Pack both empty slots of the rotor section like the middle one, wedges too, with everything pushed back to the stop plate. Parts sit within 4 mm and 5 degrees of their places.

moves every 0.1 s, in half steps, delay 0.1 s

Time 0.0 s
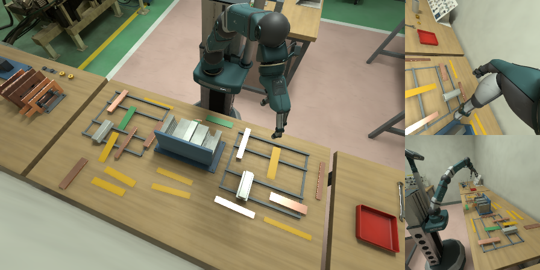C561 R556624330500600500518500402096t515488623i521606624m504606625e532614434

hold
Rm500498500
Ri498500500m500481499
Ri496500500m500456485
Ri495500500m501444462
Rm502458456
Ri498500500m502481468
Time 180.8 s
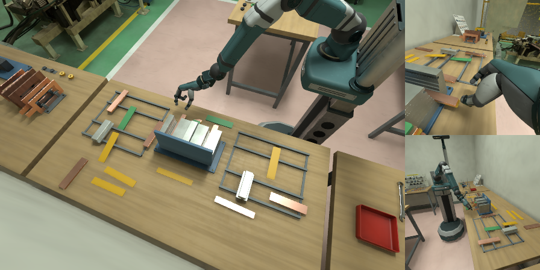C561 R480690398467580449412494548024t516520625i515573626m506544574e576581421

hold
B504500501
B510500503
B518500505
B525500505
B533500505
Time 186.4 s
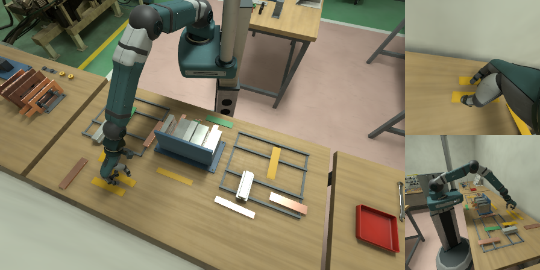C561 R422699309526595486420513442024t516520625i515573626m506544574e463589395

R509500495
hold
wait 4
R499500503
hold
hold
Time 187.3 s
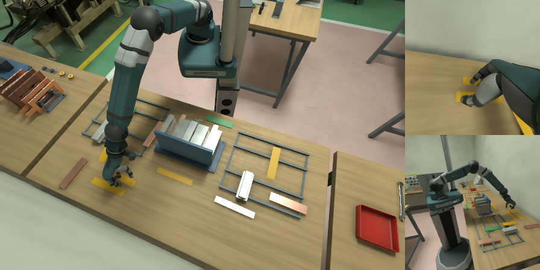C561 R424699308527595486420514441024t516520625i515573626m506544574e464589395

hold
R500524500
R498548501
R499552503
R498534501
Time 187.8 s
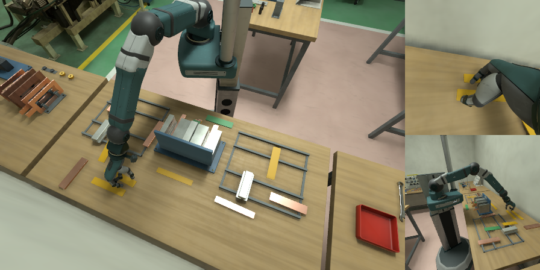C561 R423705308527595486420514441024t516520625i515573626m506544574e463593394

R500516500
R499506496
R496502487500498500500
R492502475i500501500
R489502466i500502500
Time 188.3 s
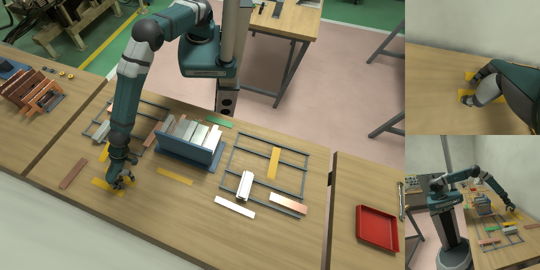C561 R423708307527595487421514441023t516520625i515572625m506544574e463597392

R486502463
R481502462
R480500465i499503500
R479500469i499504500
R481500475
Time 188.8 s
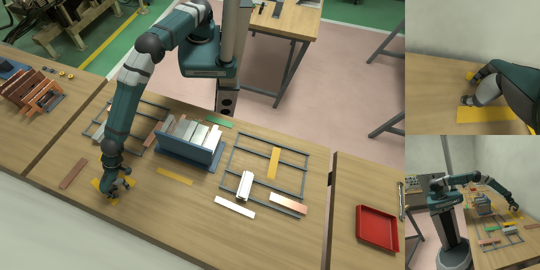C561 R418708298527595487421514441024t516520625i515573625m506544574e462608391

R489498487
R496492495
R501478502
R501464504i500499500
R501462502i500498500
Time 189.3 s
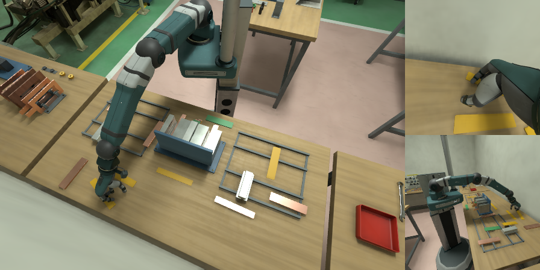C561 R416705295527595487421514441025t516520625i515575625m506544574e462612390

R501472502
R500486500
R500492500
hold
hold
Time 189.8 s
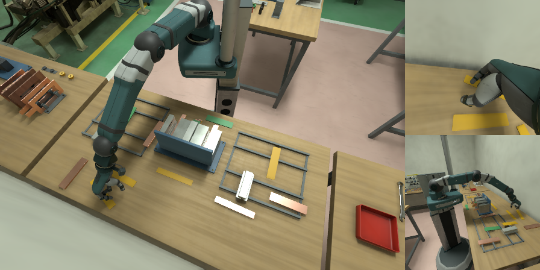C561 R416700295527595487421514441024t516520625i515574625m506544574e462606391

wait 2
Rt500497500i500504501
Rt500487501i500514502
Rt499476500i500525500
Rt500476499i500525498
Rt500480497i501518497
hold
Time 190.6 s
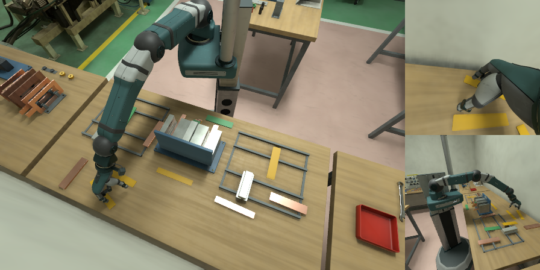C561 R416700295527595487421514441056t515499625i515597626m506544574e462606391

hold
hold
Rt500499500
hold
hold
hold
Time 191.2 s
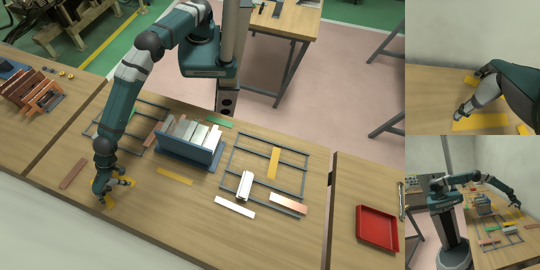C561 R416700295527595487421514441071t515488623i516604624m506544574e462606391

R514498491499494503500t500505501i499494501
R528498482498486507500t500511501i499488501
R542496474499478511500t500512501i500487501
R549496469498476513500t500511499i500492499
R546494472497478511500t500511493i500492490
R537496479499482509500t500512486i500490484
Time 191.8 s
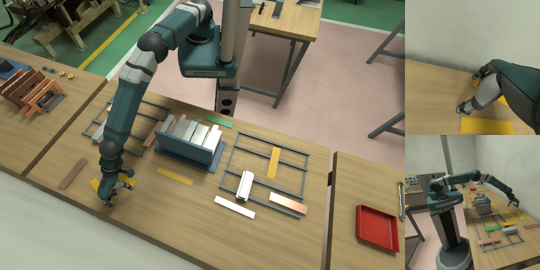C561 R424700291522597489428508431051t515501624i515590626m506544574e465606389

R521498487t501511484i501490483
R509500495t501510488i501492490
Rt499502497i500499499
Rt499504499i500497499m500500497
Rt500502499i500499500m500499500 B501500499
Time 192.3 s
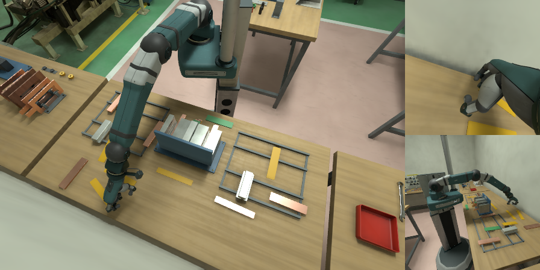C561 R428699288519598490434505425028t516517608i516576608m506544574e468606388

Rt501504498i501496498 B506500490
R498500501t501500499i500499500m500500502 B516500472
R492500503t500500499 B525499455
B529499447
R497500503 B526499453
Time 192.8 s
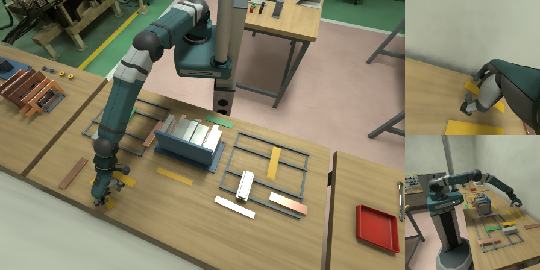C561 R411699295518598489429505430025t516519607i516574608m506543574e457606392

R506498500 B518499468
R506498498
R505498496
hold
hold
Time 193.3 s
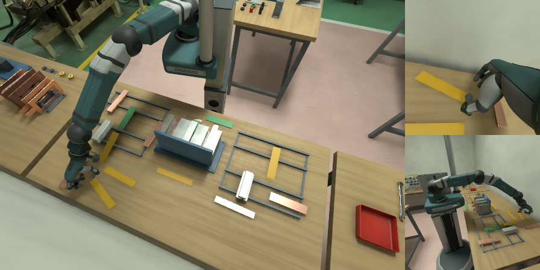C561 R387699307517598487422505437025t516519606i516574608m506544575e443606399

R497500503
hold
hold
R514512491499494504500
R525524481500488506500
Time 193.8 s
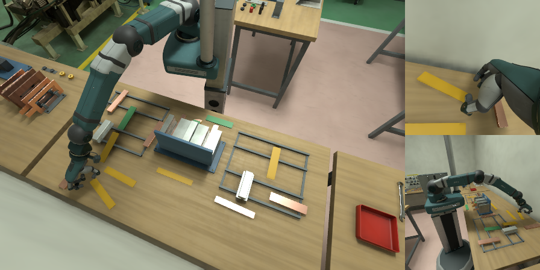C561 R388699306517598487423505437025t516519606i516574608m506544575e443606399

R529526480501486508500
R520518485500490506500
R510510492
R505504496499498503500
hold
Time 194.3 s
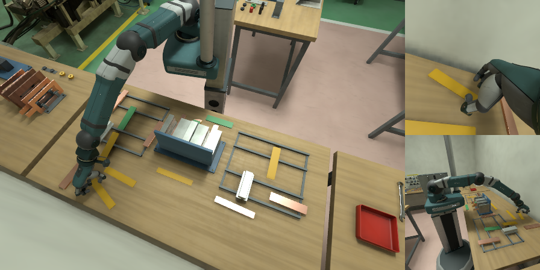C561 R393704303513598488428502430025t516519606i516574608m506544575e445610397

R502500499500500500500
hold
hold
R500524500498500501500
R502548499496502501500
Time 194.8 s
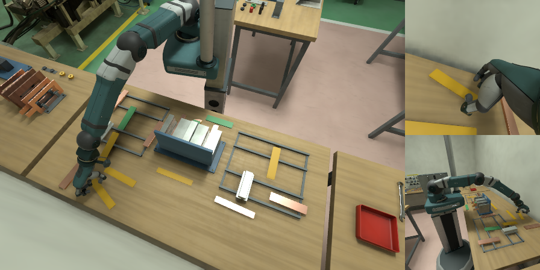C561 R393704302513598488428501430025t516519606i516574608m506544575e445610397

R503552501
R500536500
R500518500
hold
Rt501500500
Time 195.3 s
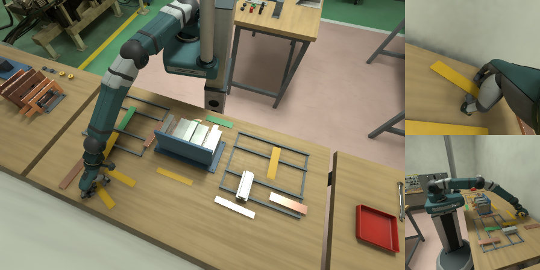C561 R393714302513598486428500431025t516519606i516574608m506544575e445618396

hold
Rt501504500i501495500
hold
Ri501495500
Ri500495500
Rt500502500i500495500
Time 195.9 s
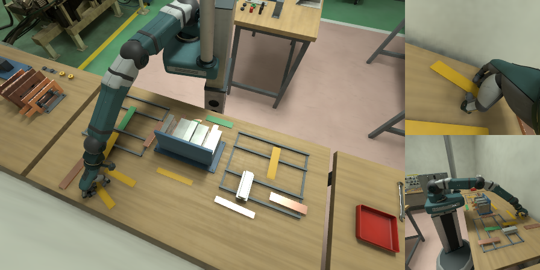C561 R393714302513598487428500431019t517522606i517569608m506544575e445618396

Rt500503500i500495500
Rt500504500i501495500
Rt500501500i500498500
Rt500501500m500500499
Rt500504499i501496498m500500497
R500498500i501495497
R500482500m500500497
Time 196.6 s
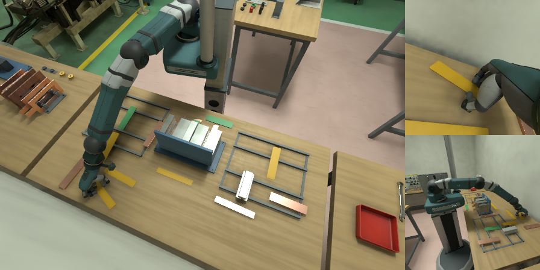C561 R393714302513598486428500431015t517524607i517565608m506544573e445618396

R500460500m500500497
R500426500m500500497
R497406503t499502498i500496499m500500497
R480402517497506499500t499501498m500500497
R461414536495514497500t499502498m500500497
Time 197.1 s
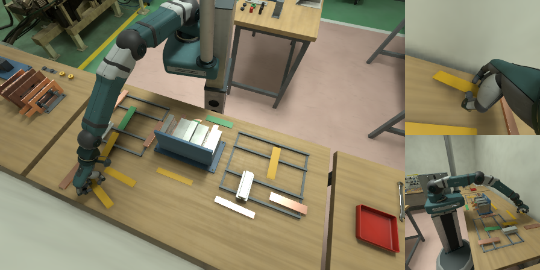C561 R393701302513598486428499431015t518525607i517565608m506544569e446606397

R443436557492520496500t500501499i501496498m500500497
R429454572491526497500
R425464580488528496500t500500499i501497498m500500501
R426464581488528496500
R429464585489528497500t499501499
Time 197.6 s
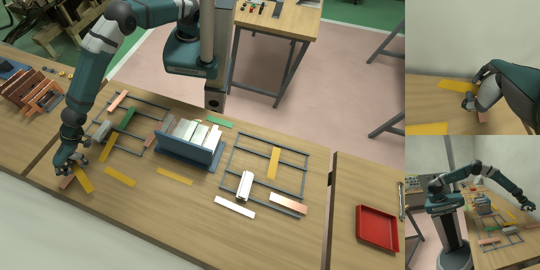C561 R379685316512596476416497445015t518525607i518565608m506544565e441589406

R433466583489528497500m500500501
R443472576489524497500
R455478561493518498500
R474486536496510499500
Ri500497499
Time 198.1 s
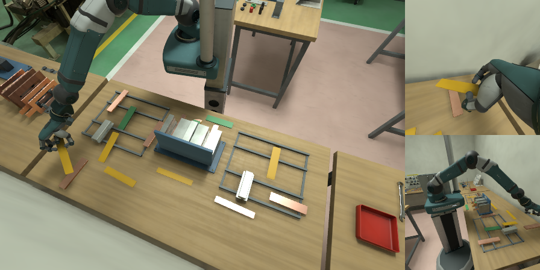C561 R363677335507593465406494466015t517525607i518565608m506544567e437578416

hold
hold
hold
hold
B497500500
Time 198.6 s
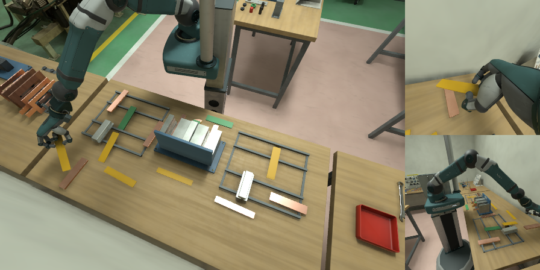C561 R362676337506593464406494467015t517525607i517565608m506544567e436578417

B491500499
B484500497
B478500494
B472500492
B465501490
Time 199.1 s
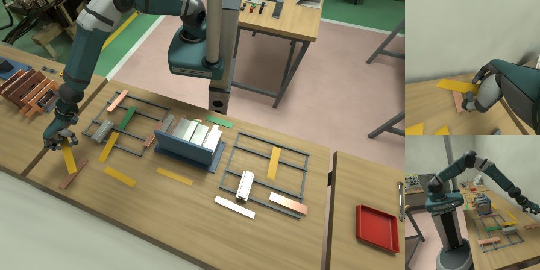C561 R370676334507593464406494466015t517525607i517565608m506544567e442578415

B459501489
B453501489
B449501490
B444502489
B439502490
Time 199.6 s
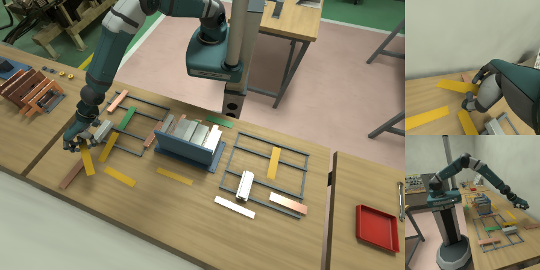C561 R390676331506593464405494468015t517525607i517565608m506544567e462578412

B435502492
B431502493
B428502493
B426502494
B424502495
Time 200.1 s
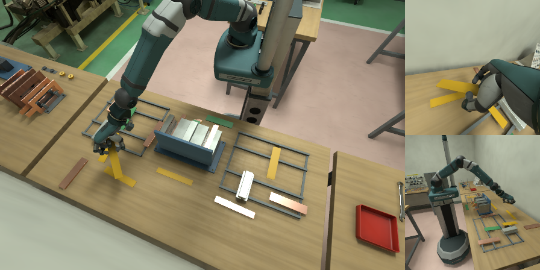C561 R420676327505593463404494471015t517525607i517565608m506544567e494578406

B423502495
B422501496
B423501497
B422501496
B424501495
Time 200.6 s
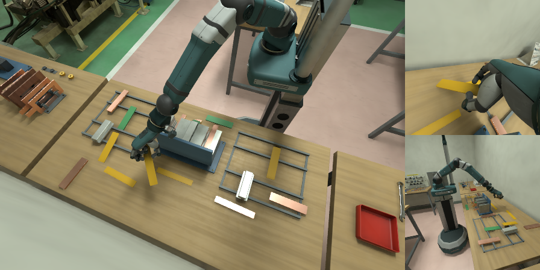C561 R455676320504593463404494473015t517525607i517565608m506544567e531578396

B425501495
B428501495
B430501495
B433501496
B437501496
